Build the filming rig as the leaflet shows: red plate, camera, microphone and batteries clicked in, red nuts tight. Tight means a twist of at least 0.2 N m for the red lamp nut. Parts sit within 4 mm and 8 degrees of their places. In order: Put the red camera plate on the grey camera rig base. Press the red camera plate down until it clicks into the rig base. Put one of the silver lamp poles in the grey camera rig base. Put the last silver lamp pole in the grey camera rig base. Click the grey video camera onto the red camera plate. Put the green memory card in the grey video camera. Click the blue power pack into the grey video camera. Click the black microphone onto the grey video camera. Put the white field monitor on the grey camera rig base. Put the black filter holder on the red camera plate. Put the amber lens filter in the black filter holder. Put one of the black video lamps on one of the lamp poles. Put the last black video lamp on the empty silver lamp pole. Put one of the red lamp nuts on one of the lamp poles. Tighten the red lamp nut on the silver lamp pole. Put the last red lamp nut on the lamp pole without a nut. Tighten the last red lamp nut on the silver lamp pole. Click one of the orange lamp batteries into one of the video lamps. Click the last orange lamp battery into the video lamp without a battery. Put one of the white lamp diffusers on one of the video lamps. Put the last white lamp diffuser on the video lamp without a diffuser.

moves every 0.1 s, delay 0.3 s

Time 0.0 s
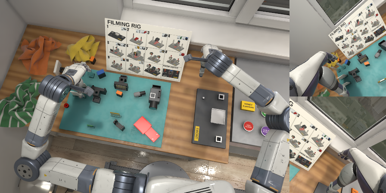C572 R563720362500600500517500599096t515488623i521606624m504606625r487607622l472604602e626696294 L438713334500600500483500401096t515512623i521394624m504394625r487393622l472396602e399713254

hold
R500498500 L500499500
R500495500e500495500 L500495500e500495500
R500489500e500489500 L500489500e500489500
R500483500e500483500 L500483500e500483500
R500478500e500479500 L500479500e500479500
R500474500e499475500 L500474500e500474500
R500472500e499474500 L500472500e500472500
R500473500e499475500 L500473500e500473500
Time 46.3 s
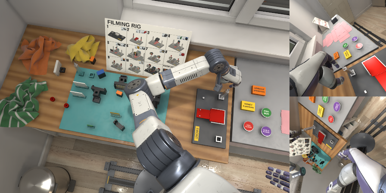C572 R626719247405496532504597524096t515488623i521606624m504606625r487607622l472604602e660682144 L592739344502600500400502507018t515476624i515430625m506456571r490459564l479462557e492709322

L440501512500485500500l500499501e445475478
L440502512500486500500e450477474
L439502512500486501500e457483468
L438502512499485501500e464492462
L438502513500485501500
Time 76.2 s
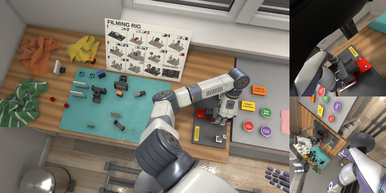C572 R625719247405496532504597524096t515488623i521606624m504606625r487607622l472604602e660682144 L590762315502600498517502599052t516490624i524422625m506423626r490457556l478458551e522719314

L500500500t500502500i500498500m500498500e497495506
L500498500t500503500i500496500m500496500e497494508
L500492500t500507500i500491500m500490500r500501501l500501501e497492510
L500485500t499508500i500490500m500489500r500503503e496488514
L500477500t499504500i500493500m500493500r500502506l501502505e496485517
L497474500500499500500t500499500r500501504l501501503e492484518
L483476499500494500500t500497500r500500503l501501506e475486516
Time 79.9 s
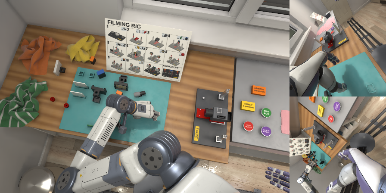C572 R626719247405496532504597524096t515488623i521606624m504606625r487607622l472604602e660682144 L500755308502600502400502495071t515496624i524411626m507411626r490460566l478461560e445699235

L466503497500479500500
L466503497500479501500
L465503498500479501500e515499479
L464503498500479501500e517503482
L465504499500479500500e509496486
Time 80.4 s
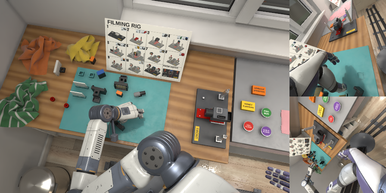C572 R626719247405496532504597524096t515488623i521606624m504606625r487607622l472604602e660682144 L483757306501600501408501461071t515496624i524411626m507411626r490460566l478461560e451697220

L464504499500479500500e496482489
L463502499500479500500e490475491
L463502499500480500500e493481492
L464502499500480500500e500490492
L465503498500479501500e504495492
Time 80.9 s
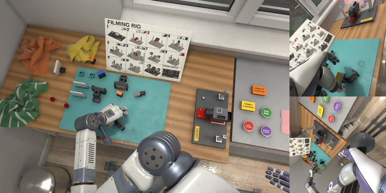C572 R626719247405496532504597524096t515488623i521606624m504606625r487607622l472604602e660682144 L466758305500600501427501432071t515496624i524411626m507411626r490460566l478461560e456694212

L465502497500479501500e507499492
L464502497500479501500e506500494
L465502497500479500500e505500495
L465505497500481500500e501499498
L464511497500484500500e497499502
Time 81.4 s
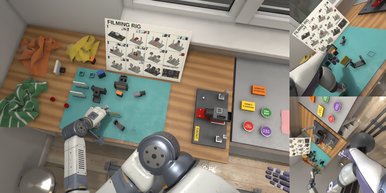C572 R626719247405496532504597524096t515488623i521606624m504606625r487607622l472604602e660682144 L449759304500600500455500411071t515496624i524411626m507411626r490460566l478461560e455688208

L470515498500489500500e494500506
L483516499e495500506
L495512499e497501504
L500506500
L501502500500500501500
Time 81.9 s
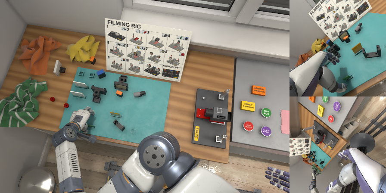C572 R626719247405496532504597524096t515488623i521606624m504606625r487607622l472604602e660682144 L432763303500600500482500402071t515496624i524411626m507411626r490460566l478461560e455688208

L501500500
hold
L500501500t500494500i500505500m500506500
L500505500t500488500i500511500m500512500
L500509500t500488500i500511500m500512500e498500503
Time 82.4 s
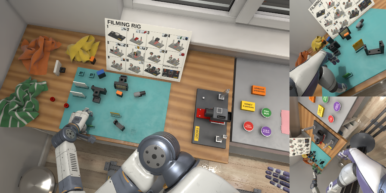C572 R626719247405496532504597524096t515488623i521606624m504606625r487607622l472604602e660682144 L431766303500600500483500401071t515496624i524411626m507411626r490460566l478461560e454689209

L500513500t500489500i500511500m500513500
L499514499t500490500i500512500m500513500
L500518500t500491500i500512500m500506500
L501520500t500491500i500506500m500506500
L501519500t500497500i500504500
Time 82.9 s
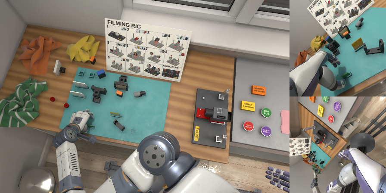C572 R626719247405496532504597524096t515488623i521606624m504606625r487607622l472604602e660682144 L431769303500600500483500401045t515484624i524423626m507424626r490460566l478461560e454689210

L500515500t500496500
L500509500t500497499i500504499m500503499
L500504500t500498500i500501500m500500499
hold
Lm500499500
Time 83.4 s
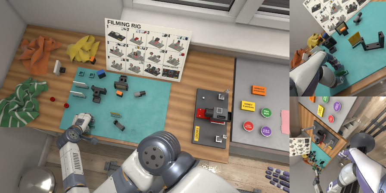C572 R626719247405496532504597524096t515488623i521606624m504606625r487607622l472604602e660682144 L431778303500600500483500401024t515473625i524435626m507434626r490460566l478461560e455695213

Li500499500
Lt500495500i500506500m500504500
Lm500505500
Lt500494500i500506500m500505500
Lt499495500i500507500m500505500
Lt499495500i500506500m500505500
Lt500495500i500507499m500505500
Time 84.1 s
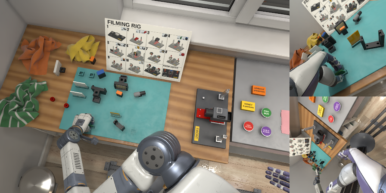C572 R626719247405496532504597524096t515488623i521606624m504606625r487607622l472604602e660682144 L431778302500600500483500401015t516468625i524439626m507438625r490460566l478461560e455695213

Lt500495500i500505499m500505500
Lt500500499i500502500m500505500
Lt500496499i499502500m500501500
Lt501490497i498505498m499502498r500500499l501500499
Lt502483495i498508497m499504497r500500497l501500497
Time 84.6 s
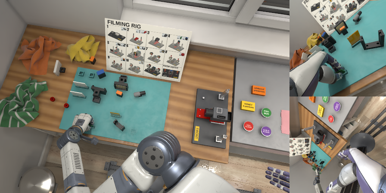C572 R626719247405496532504597524096t515488623i521606624m504606625r487607622l472604602e660682144 L431778302500600500483500401002t515463625i525447626m507446625r490460566l478461560e455695213

Lt502480493i498510496m499507496
Lt502482493r500500497
L500498501t502482493i497511496r500500497l500500498
L500490501l501500498
L501479502r500500497l501499498
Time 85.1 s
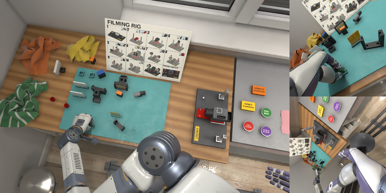C572 R626719247405496532504597524096t515488623i521606624m504606625r487607622l472604602e660682144 L431778302500600500483500401000t515461625i525447626m506446625r490460564l479461557e455695213

L507465510r500500497l500499498e497489494
L515458520e498496498
L528461531r500499497l500500498e505513505
L537471536e511529513
L544482538l500499498e512534518
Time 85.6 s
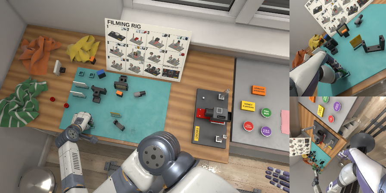C572 R625719247405496532504597524096t515488623i521606624m504606625r487607622l472604602e660682144 L432769305500600500483500401000t515461625i525448626m506446625r490460559l479460554e454691211

L547490537e507529522
L550493536r500498499e504525525
L554494536e503524529
L555494533e502522530
L554494530
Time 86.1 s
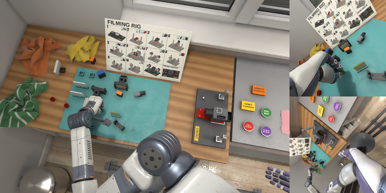C572 R626719247405496532504597524096t515488623i521606624m504606625r487607622l472604602e660682144 L449758320500600500483500401000t515461625i525448626m506446625r490459557l478459552e458702217

L556494526
L557494524e508522532
L559493521e496511536
L560491518e494508538
L561491513500501499500e506515537
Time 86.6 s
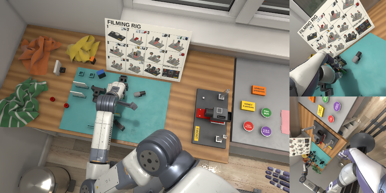C572 R626719247405496532504597524096t515488623i521606624m504606625r487607622l472604602e660682144 L475755336500600500483500401000t515461625i525448626m506446625r490458556l478459551e460714231

L562491509e521523533
L563492503i496511495r499499500
L565491499
L563492493
L561492489e535519520
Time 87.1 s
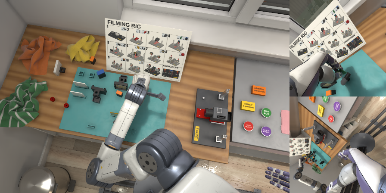C572 R625719247405496532504597524096t515488623i521606624m504606625r487607622l472604602e660682144 L503752344500600500483500401000t515461625i525448626m506446625r490458556l478459551e463721248

L559494484e531514518
L559494481e525510521
L557494477e524508521
L556494475e528509518
L556495472e529507519
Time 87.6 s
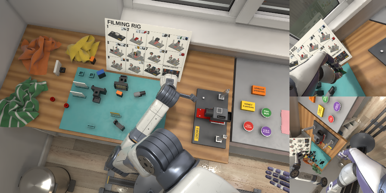C572 R626719247405496532504597524096t515488623i521606624m504606625r487607622l472604602e660682144 L534748341500600500483500401000t514461624i523448626m506446625r490457556l478459551e479731258

L555495470e528505523
L553495468e530504522
L552495467e535504521
L552493466e541503517
L551492466e545503508
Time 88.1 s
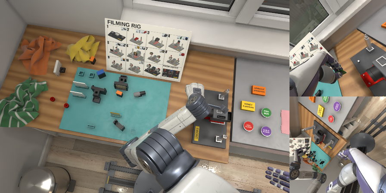C572 R626719247405496532504597524096t515488623i521606624m504606625r487607622l472604602e660682144 L561745329500600501483501401000t514461624i523448626m506446625r490457556l478459551e491735268

L547496470
L539503477
L525510487
L511512495
L502510499
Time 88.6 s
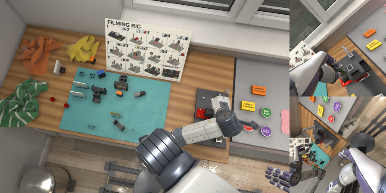C572 R626719247405496532504597524096t515488623i521606624m504606625r487607622l472604602e660682144 L585742313500600501483501401000t514461624i523448626m506446625r490457556l478459551e511737274

hold
hold
hold
hold
hold
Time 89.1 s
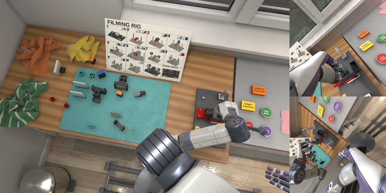C572 R625719248405496532504597524096t515488623i521606624m504606625r487607622l472604602e660682144 L592746310500600500483500402000t514461624i523448626m506446625r490457556l478459551e515737271

L500500500502498500500
L500501500503496500500
L500502500503495500500
L500502501503496500500
L500502500504496501500
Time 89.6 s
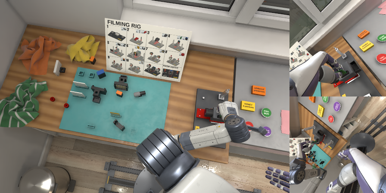C572 R626719247405496532504597524096t515488623i521606624m504606625r487607622l472604602e660682144 L592746310500600501483501401000t514461624i523448626m506446625r490457556l478459551e515737271

L500501500504496500500
L500502500503496500500
L500503500502497500500
L501505500
L500506500501499500500
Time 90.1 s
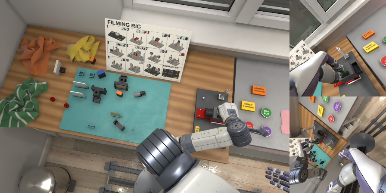C572 R626719247405496532504597524096t515488623i521606624m504606625r487607622l472604602e660682144 L592747310500600507490507401000t514461624i523448626m506446625r490457556l478459551e516737270

L500506500
L500506500
L500500500
hold
hold
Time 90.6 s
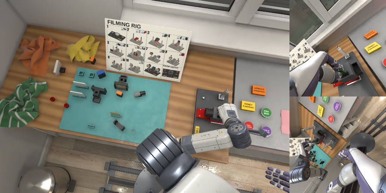C572 R626719247405496532504597524096t515488623i521606624m504606625r487607622l472604602e660682144 L592749311500600509494509401000t514461624i523448626m506446625r490457556l478459551e515737269

hold
hold
hold
L500499500
L499497500502499499500
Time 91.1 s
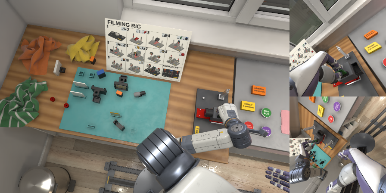C572 R626719248405496532504597524096t515488623i521606624m504606625r487607622l472604602e660682144 L592749311499600509494509401000t514461624i523448626m506446625r490457556l478459551e515737269

L499497500503499498500
L499500499
L499503499
L499506500
L500507501
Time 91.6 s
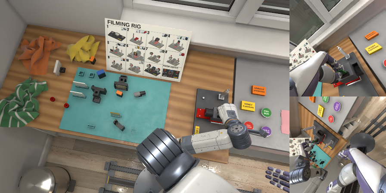C572 R626719248405496532504597524096t515488623i521606624m504606625r487607622l472604602e660682144 L592748311500599511495511401000t514461624i523448626m506446625r490457556l478459551e515737269

L500507501
L499506501
L499506500
L499506500
hold
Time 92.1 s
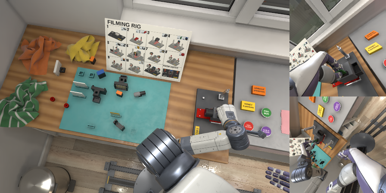C572 R626719247405496532504597524096t515488623i521606624m504606625r487607622l472604602e660682144 L592750310501599512495512401000t514461624i523448626m506446625r490457556l478459551e513737268

hold
L499499501t502485495i498510496m500505498
L499498501t501494498i499504498m500502499
L499497501t500501500i500499500m500499500
L500495501t500503500i500497500m500497500
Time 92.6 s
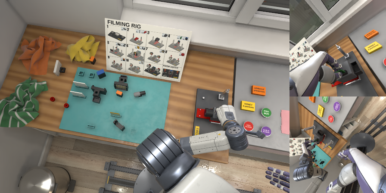C572 R626719247405496532504597524096t515488623i521606624m504606625r487607622l472604602e660682144 L592752310501599512495512401000t514461624i523448626m506446625r490457556l478459551e513737268

L500489500t500504500i500495500m500495500
L499482501t500507500i501488501m500492500r500502503l500501501
L490476509500502500500t501505500i500492500m500495500r500503504l501502505
L478474519499505500500r500502507l500501504e487498519
L465484530499508500500e467497523
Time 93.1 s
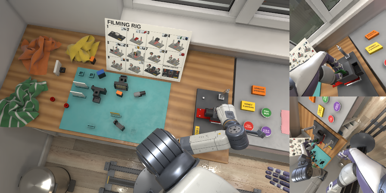C572 R626719247405496532504597524096t515488623i521606624m504606625r487607622l472604602e660682144 L591750311501599512495512401005t514464625i524445626m506443625r490457556l478459551e513737268

L457497535499510500500r500500504l500500502e451494522
L451506536499510500500e438489517
L449506534499511500500r500500502
L449506533499511501500l500500502
L450506532499511501500
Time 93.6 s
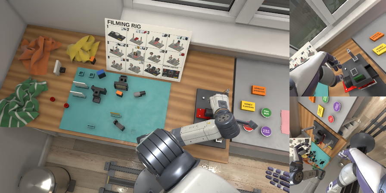C572 R626719247405496532504597524096t515488623i521606624m504606625r487607622l472604602e660682144 L580742320502599510486511402016t515469625i524438626m506438625r490460564l478460556e503736275

L448506530499511500500r500500501
L445506529499511500500l501500501
L442506525499511500500
L442507522499511501500
L442508520499511501500l500501501
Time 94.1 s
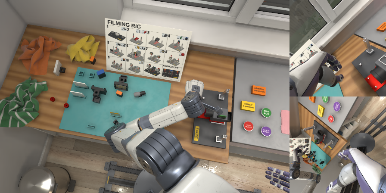C572 R626719247405496532504597524096t515488623i521606624m504606625r487607622l472604602e660682144 L555745336503600508468508406017t515469625i524438626m506438625r490460566l478460558e472725281

L442508521499511501500
L443508520499511500500
L443509519499511500500e469454491
L444508518499511501500e479468487
L443507518499510501500e488482484
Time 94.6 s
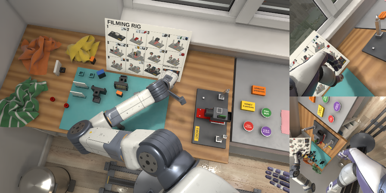C572 R626719247405496532504597524096t515488623i521606624m504606625r487607622l472604602e660682144 L525749347503600505449506414017t515469625i524438626m506438625r490460566l478461560e440697276

L443506517499510501500e494494482
L442507516500511501500e500505483
L444507516500512501500e507518486
L444507517499512501500e514528492
L444507518499512501500e514525503
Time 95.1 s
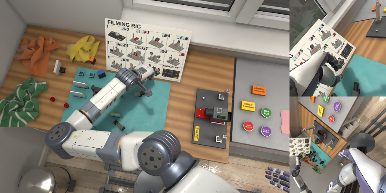C572 R626719247405496532504597524096t515488623i521606624m504606625r487607622l472604602e660682144 L500752355503600503436504423017t515469625i524438626m506438625r490460566l478461560e435688271

L444508518499511501500
L444507519499511501500
L444507520499511502500
L444507522500512502500
L445509521500511502500
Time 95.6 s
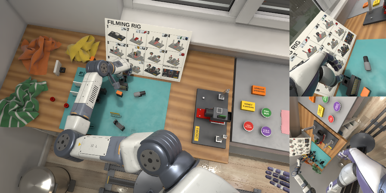C572 R626719247405496532504597524096t515488623i521606624m504606625r487607622l472604602e660682144 L472755363502600501423503437017t515469625i524438626m506438625r490460566l478461560e439697270

L452511519500509501500
L461515515500506501500
L477516509
L490514503
L498509500
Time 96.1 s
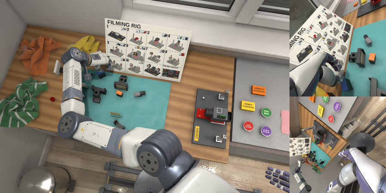C572 R626719247405496532504597524096t515488623i521606624m504606625r487607622l472604602e660682144 L446759372501600500413501451017t515469625i524438626m506438625r490460566l478461560e441695287

hold
hold
hold
hold
Lt500504501i500494502m500503498
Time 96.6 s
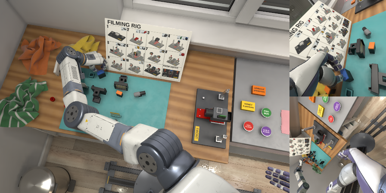C572 R626719247405496532504597524096t515488623i521606624m504606625r487607622l472604602e660682144 L440764374501600500411501454017t515469625i524438626m506438625r490460566l478461560e445695294

Lt500517502i498480503m499514486
Lt500532501i495467501m499520467
Lt500536498i495466497m500512459
Lt500527496i494477495m501504466
Li495489496
Lm501500493
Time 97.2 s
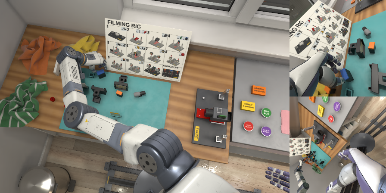C572 R626719247405496532504597524096t515488623i521606624m504606625r487607622l472604602e660682144 L440764374500600500411501454044t515492627i521410628m505456600r490460566l478461560e445695294

Li499498499
Lt500495501i500505501m500500499
L500504499t500489502i500512501
L500508499499500501500t500485501
L500512499t500488500i500506499
